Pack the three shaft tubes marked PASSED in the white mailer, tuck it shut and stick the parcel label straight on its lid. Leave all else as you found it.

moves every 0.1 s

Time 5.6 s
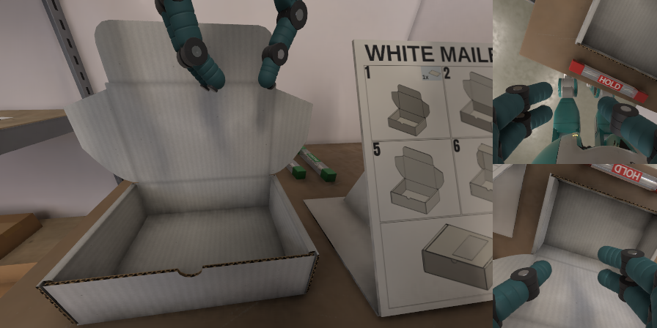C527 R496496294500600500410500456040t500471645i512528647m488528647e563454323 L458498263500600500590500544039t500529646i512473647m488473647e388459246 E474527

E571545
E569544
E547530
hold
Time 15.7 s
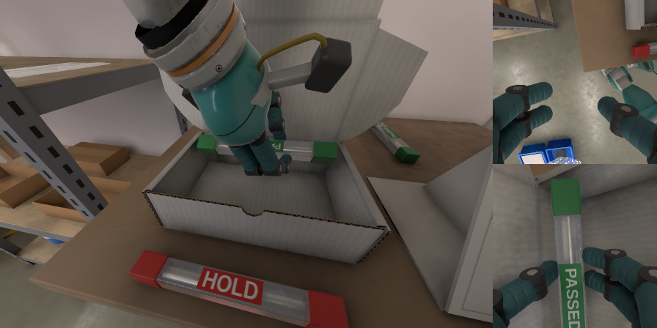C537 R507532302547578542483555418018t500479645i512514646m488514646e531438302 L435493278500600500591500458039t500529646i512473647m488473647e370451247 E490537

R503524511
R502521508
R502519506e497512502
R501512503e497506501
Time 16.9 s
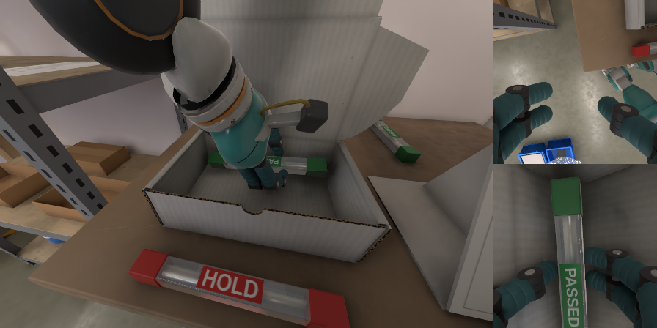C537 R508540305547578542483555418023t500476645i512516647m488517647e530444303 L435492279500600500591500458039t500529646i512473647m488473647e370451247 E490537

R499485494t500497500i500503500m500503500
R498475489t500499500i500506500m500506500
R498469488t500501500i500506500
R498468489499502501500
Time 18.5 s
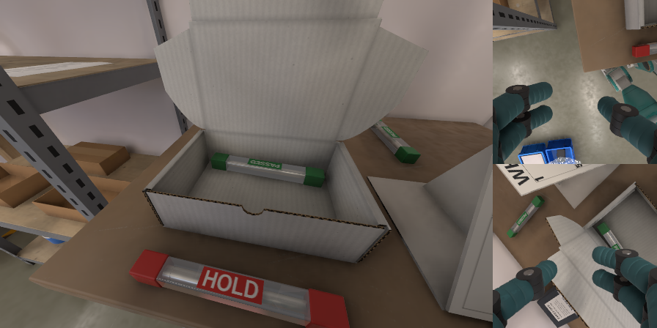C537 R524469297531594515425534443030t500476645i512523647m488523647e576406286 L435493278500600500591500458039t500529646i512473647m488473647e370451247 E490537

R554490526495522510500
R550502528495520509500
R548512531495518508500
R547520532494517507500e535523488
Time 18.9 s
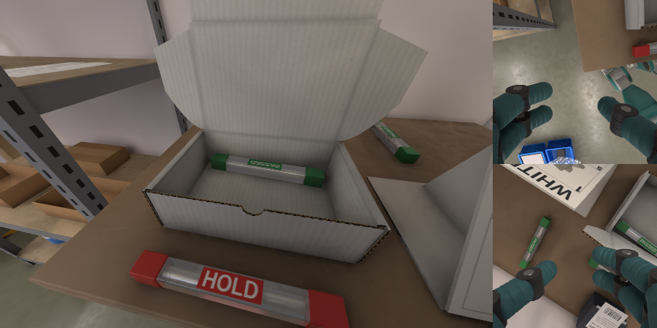C537 R542470307521598502409520463030t500476645i512523647m488523647e600416280 L435493278500600500591500458039t500529646i512473647m488473647e370451247 E490537

R546527532494516506500e529523490
R545532532495515506500e523523493
R541536532494515505500e515520498
R537540532494514504500e507518504
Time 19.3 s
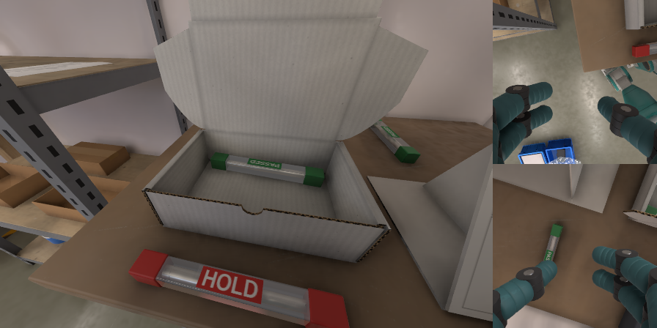C537 R563485322509599486401507487030t500476645i512523647m488523647e610425277 L435492278500600500591500458039t500529646i512473647m488473647e369451247 E490537

R534543530494513504500e503518508
R532547527493513503500e500519511
R529548525493512503500e495519516
R526552523493512503500e491523519
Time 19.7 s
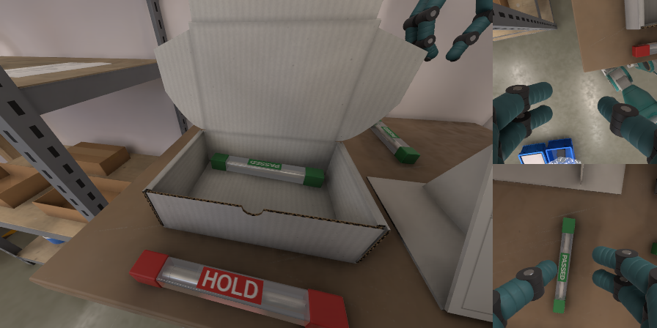C537 R575503332501597476400502503030t500476645i512523647m488523647e610434282 L435493278500600500591500458039t500529646i512473647m488473647e370451247 E490537

R520554519493511502500e488526522
R515553515493510502500e486528522
R509546509494508501500e487526518
R504534504495507501500
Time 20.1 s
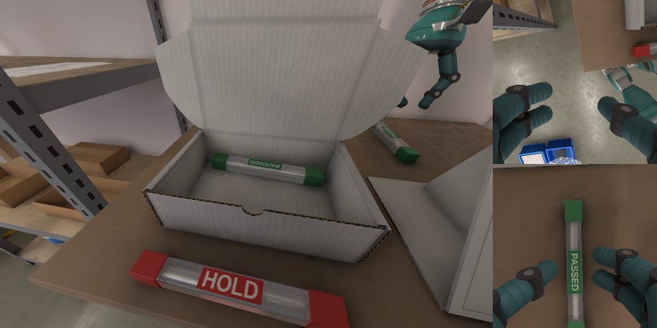C537 R582527339493593465402500519030t500476645i512523647m488523647e604445291 L435493278500600500591500458039t500529646i512473647m488473647e370451247 E490537

R501519501
hold
R500500500
R500500500
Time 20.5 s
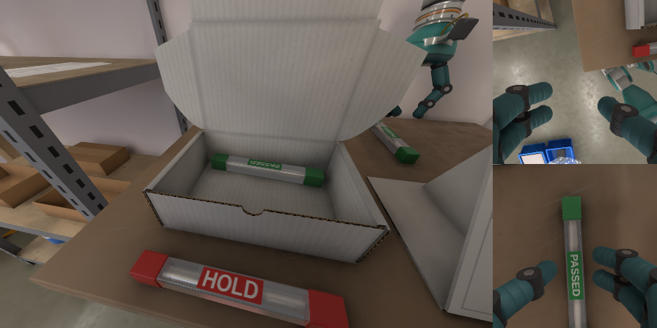C537 R582530339492593464402500521030t500476645i512523647m488523647e603449293 L435493278500600500591500458039t500529646i512473647m488473647e370451247 E490537

R500502500t500496500i500504500m500504500
R500511498t500495500i500505500m500505500
R500521496
R500526495
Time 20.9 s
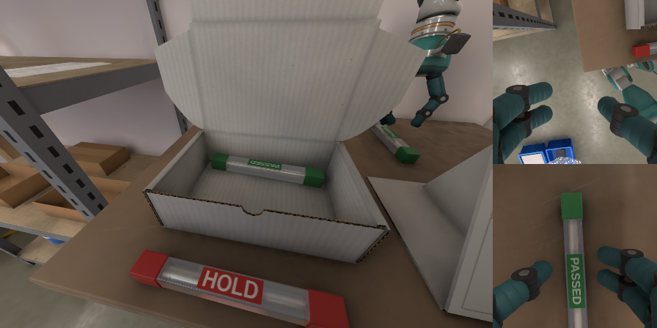C537 R582536338492593463402500521039t500471645i512528647m488527647e603451293 L435493278500600500591500458039t500529646i512473647m488473647e370451247 E490537

R500527495
R499524496
R499519498e496507504
R500511500
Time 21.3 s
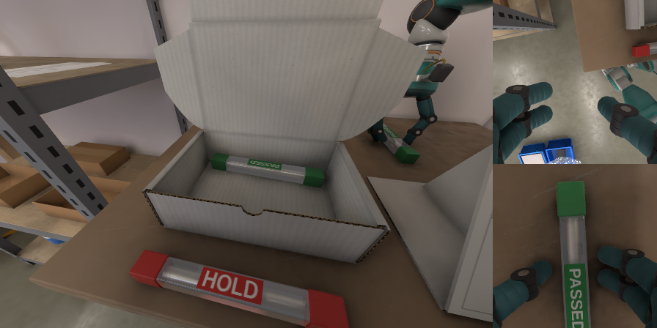C537 R582545336492593463402500521040t500471645i512528647m488527647e602455294 L435493278500600500591500458039t500529646i512473647m488473647e370451247 E490537

hold
R501502500
hold
Rt500504500i500496500m500497500
Rt500505500i500495500m500496500
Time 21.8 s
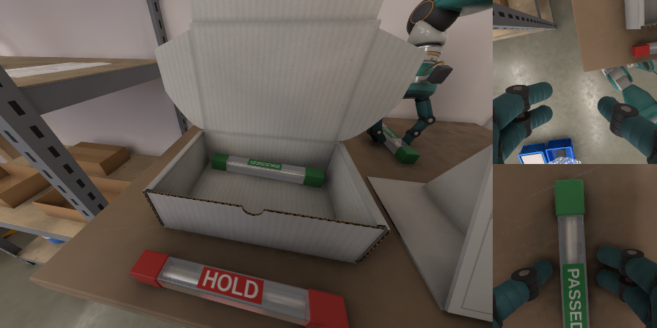C537 R582545337492593464402499521037t500473645i512526647m488527646e602455294 L435493278500600500591500458039t500529646i512473647m488473647e370451247 E490537

Rt500505500i500495500
Rt500505500i500495500m500496500
Rt500505500i500495500m500496500
Rt500505500i500495500
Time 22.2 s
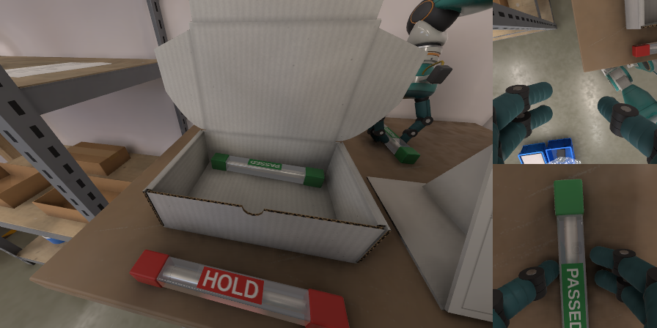C537 R582545337492593464402499521027t500478645i512520647m488525646e602455294 L435493278500600500591500458039t500529646i512473647m488473647e370451247 E490537

Rt500499500i500495500m500501500
Rt500498500i500495500
Rt500504499i500497499m500498500
Rt500513496i500492497m500492499
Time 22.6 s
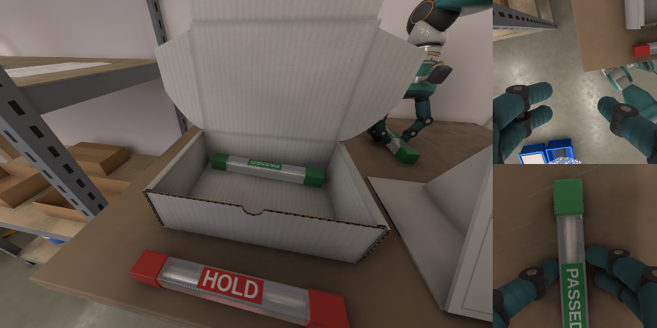C537 R582545337492593464402500521025t500479645i512517647m488525646e602455294 L435493278500600500591500458039t500529646i512473647m488473647e370451247 E490537

R501499500t500521492i500487494m500486496
R500491500500499499500t500521491i500483493m500484495
R499480501500498500500t500517493i500482493m500490497
R499473501500498500500t500513495i500484494m500493498
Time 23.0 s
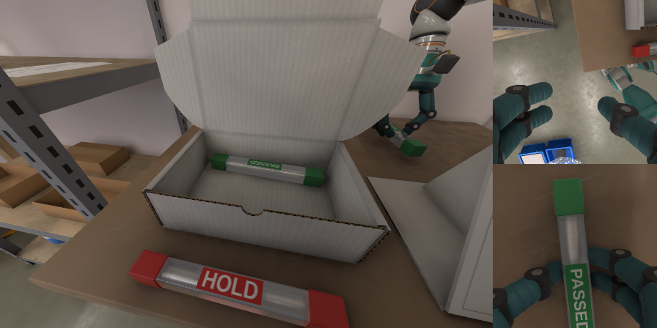C537 R582540337493593464402500519019t500483644i512518646m488520645e603453293 L435493278500600500591500458039t500529646i512473647m488473647e370451247 E490537

R499470501500497500500
R498462501500496500500t500516494i500483494m500491498
R496454500500495500500t500518492i500481493m500489497e503477493
R493445499501493500500t500519491i500481492e502474493
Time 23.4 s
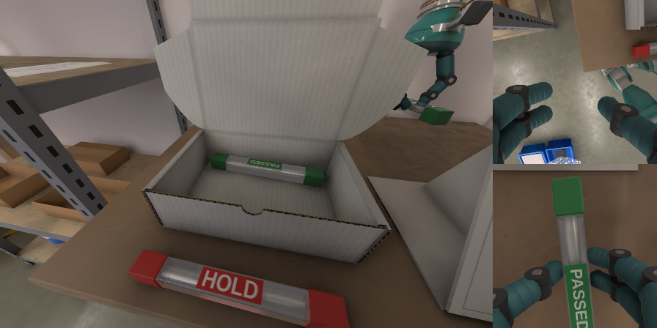C537 R581523337495593464401500513018t500483645i512518646m488519646e604445291 L435492279500600500591500458039t500529646i512473647m488473647e370451247 E490537

R489440498501491500500t500519492m500489496e500473492
R485437497501489499500e497472492
R481438494501487499500e494474495
R475440490502485498500e494475496
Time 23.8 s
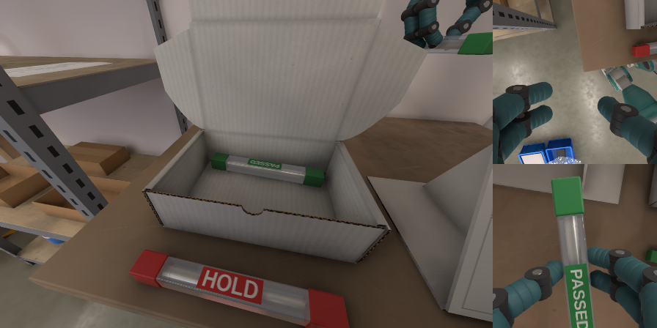C537 R574496335502594466400501496018t500483645i512518646m488519646e604434288 L435493278500600500591500458039t500529646i512473647m488473647e370451247 E490537

R470442486503483497500e491475495
R465448480504480495500e489476496
R462453475505479495500e488476496
R459461469506477494500e487477496
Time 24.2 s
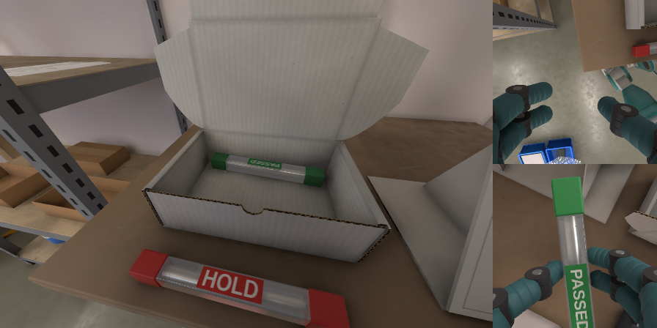C537 R559475326518595476406509467018t500483645i512518646m488519646e600424286 L435493279500600500591500458039t500529646i512473647m488473647e370451247 E490537

R457466463507476493500e485477496
R456474458508475492500e481475496
R454483454508474492500e475471495
R453493453509474493500e468468494
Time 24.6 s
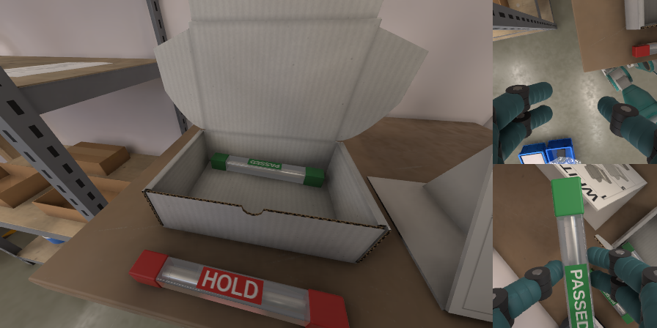C537 R540465308535594499427526436018t500483645i512518646m488519646e591412283 L435493278500600500591500458039t500529646i512473647m488473647e370451247 E490537

R452506453510474492500e461472498
R453518457510474492500e453479504
R455530464509474493500e444487508
R459543475508476493500e439496512
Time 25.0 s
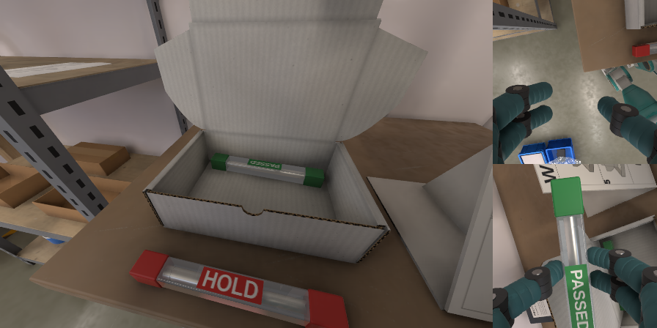C537 R521474292541587528460544420018t500483645i512518646m488519646e571403284 L435493279500600500591500458039t500529646i512473647m488473647e370451247 E490537

R464553485506480494500e436508515
R469558495503486495500e439520518
R475559501501491496500e446530519
R481560505500496496500e454534518
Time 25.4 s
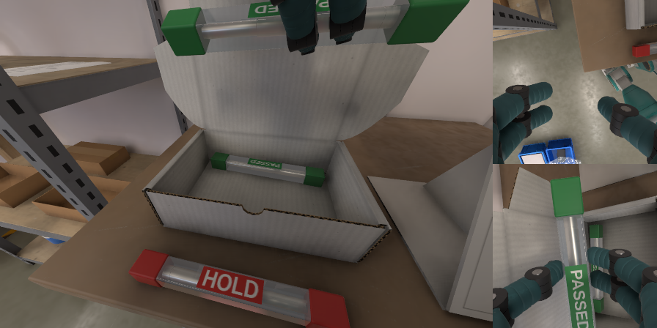C537 R509498291542581540480551416018t500483645i512518646m488519646e545410292 L435492279500600500591500458039t500529646i512473647m488473647e370451247 E490537

R485560506499499497500e462544519 Le500501500
R491550505498500497500e475542517
R497538503498500498500e485531511
R500520501499500499500
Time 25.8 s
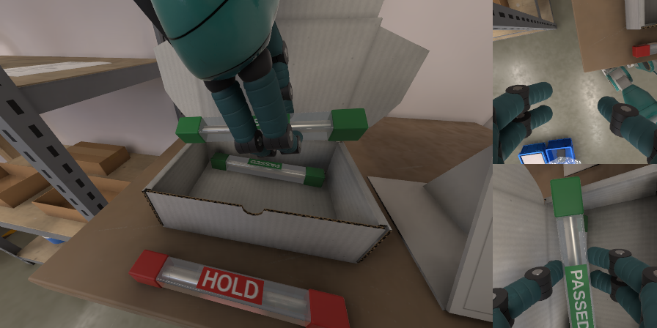C537 R506518292546580538483550415018t500483645i512518646m488519646e532426298 L435493278500600500591500458039t500529646i512473647m488473647e370452247 E490537

hold
hold
hold
R499513503
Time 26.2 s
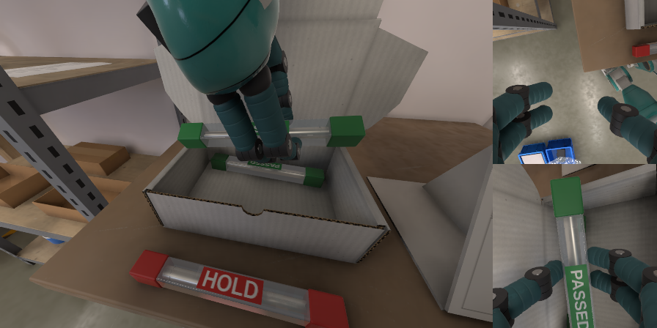C537 R506519292546580538483550415018t500483645i512518646m488519646e531427298 L435493278500600500591500458039t500529646i512473647m488473647e370452247 E490537

R500526505
R501533506
R501532506t500518492m500488495
R502528506
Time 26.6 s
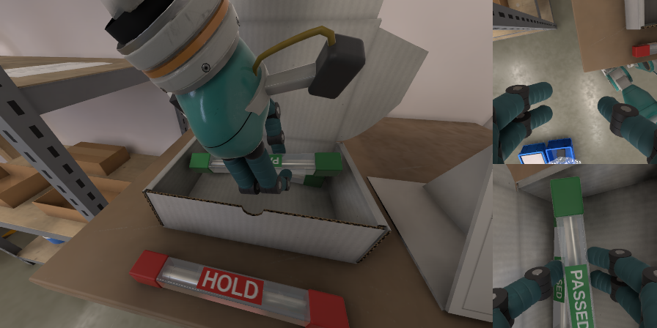C537 R506533295546580538483550415018t500483645i512518646m488519646e529437301 L435493278500600500591500458039t500529646i512473647m488473647e370452247 E490537

R502523506
R502520505
R502518504
R501510503
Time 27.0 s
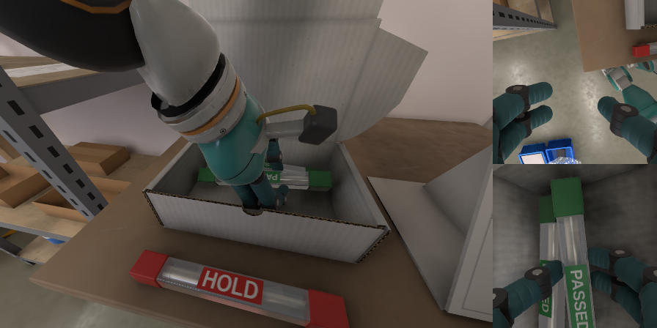C537 R507541297546580538483550415018t500483645i512518646m488519645e528444302 L435493278500600500591500458039t500529646i512473647m488473647e370452247 E490537

R500503501
hold
hold
Rt500509497i500490497m500494498
R500498500t500501500i500499500m500500501
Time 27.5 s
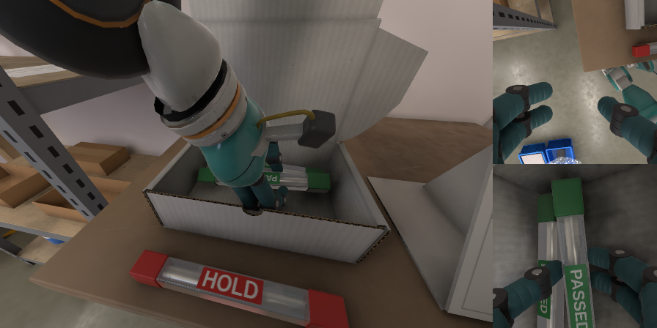C537 R507541297546580538483550415019t500482645i512518646m488520645e528444303 L435493278500600500591500458039t500529646i512473647m488473647e370452247 E490537

R500497499t500499500i500501500m500501500e498495499
R500494498t500498500i500503500m500503500
R499484494t500497499i500503499m500503499
R497472491
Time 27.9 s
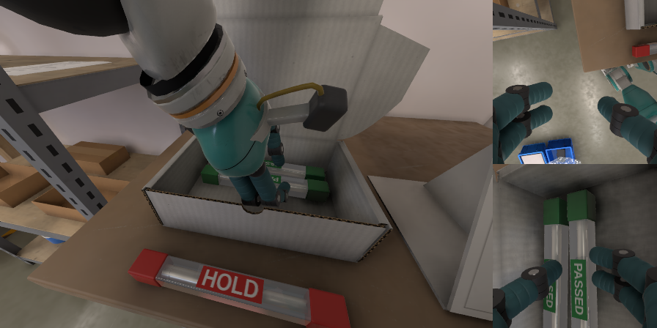C537 R507536296546580538483550415025t500480645i512521646m488523645e528441302 L435492279500600500591500458039t500529646i512473647m488473647e370451247 E490537

R496468489t500496500i500502500m500501500
R496466489501499500500m500499501
R493461490i500502500m500500501
R490454491501498501500i500501500m500500501e505466488
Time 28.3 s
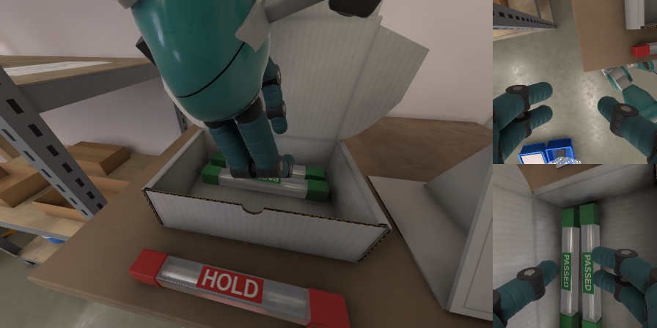C537 R504520291545580539484551415029t500477645i512523646m488523646e529430299 L435492279500600500591500458039t500529646i512473647m488473647e370451247 E490537

R490446493500497503500t500499500e513461486
R492440496499497504500e523460487
R496437501498497505500e533463487
R498436509497497505500e539468488
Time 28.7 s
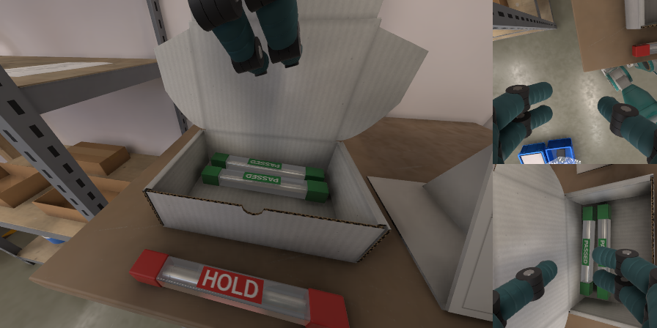C537 R501494290537584540485548414030t500476645i512523646m488524646e539414293 L435493279500600500591500458039t500529646i512473647m488473647e370452247 E490537

R501438519497498506500
R505444527496498506500
R509451535495498507500
R513460541494498507500
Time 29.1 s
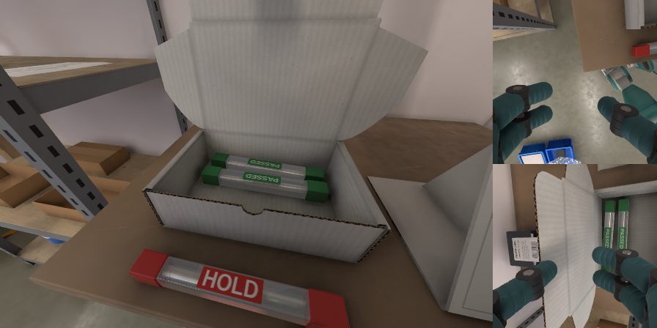C537 R502473301528589536483542411030t500476645i512523646m488523646e558407290 L435493279500600500591500458039t500529646i512473647m488473647e370451247 E490537

R518472550493498508500e541507500
R521483557492499508500
R522501557491499508500
R521520553491500508500
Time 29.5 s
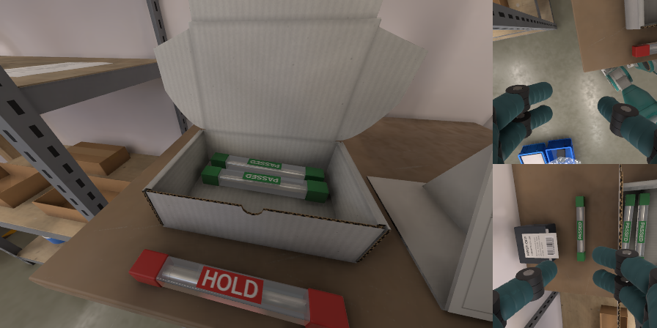C537 R511466323516595525481528406030t500476645i512523646m488523646e574413292 L435493278500600500591500458039t500529646i512473647m488473647e370451247 E490537

R517538543491500508500
R513551533492501507500e513529512
R508558523493501505500e507529512
R505560516494502504500e504530512
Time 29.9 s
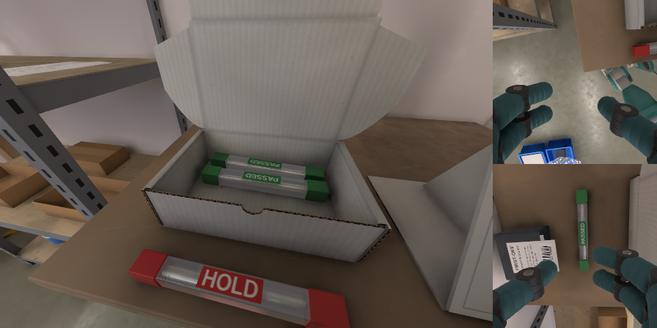C537 R517489338506599510477512403030t500476645i512523646m488523646e579426298 L435492278500600500591500458039t500529646i512473647m488473647e370452247 E490537

R504561509495502504500e505529510
R505563505496502503500e505530509
R503563502496502503500e502531509
R500558502496502503500e498530508
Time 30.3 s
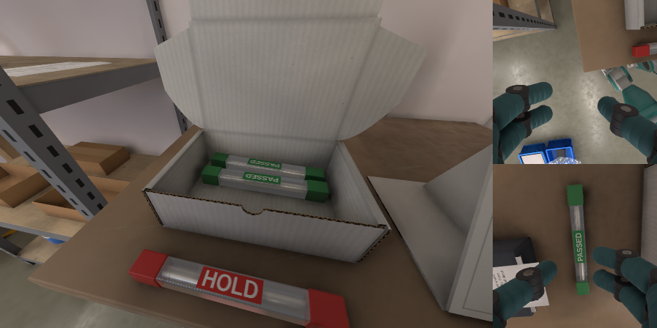C537 R518516340502600503473504404030t500476645i512523646m488523646e580439302 L435492279500600500591500458039t500529646i512473647m488473647e370451247 E490537

R500550500496502502500e497526507
R500538500e497520505
R500522499499500501500e498512503
hold
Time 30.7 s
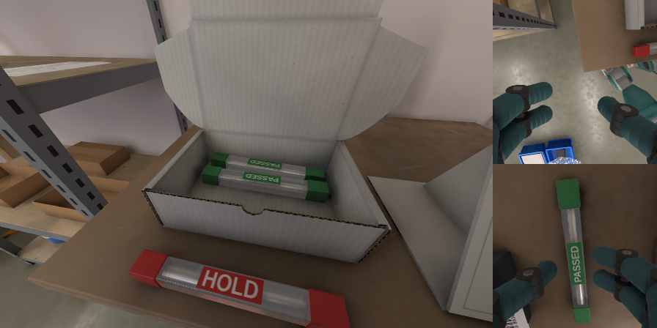C537 R518530340500600500472500404030t500476645i512523646m488523646e579448304 L435492279500600500591500458039t500529646i512473647m488473647e370451247 E490537

hold
hold
R501512500500498500500t500495500i500505500m500505500
R501523500500497500500
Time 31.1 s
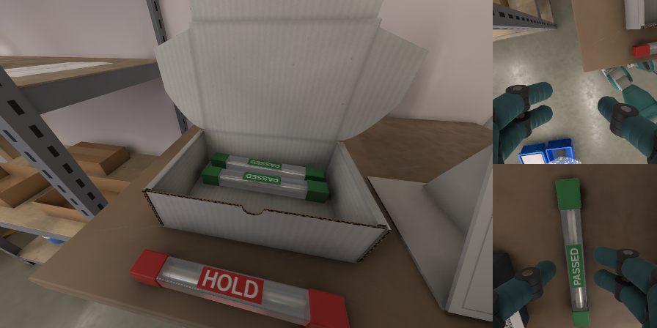C537 R518533340500600500474500403035t500473645i512525646m488525647e579449305 L435493279500600500591500458039t500529646i512473647m488473647e370451247 E490537

R500529500500497500500m500504500
R499528501500498500500
R500526501
R501520501
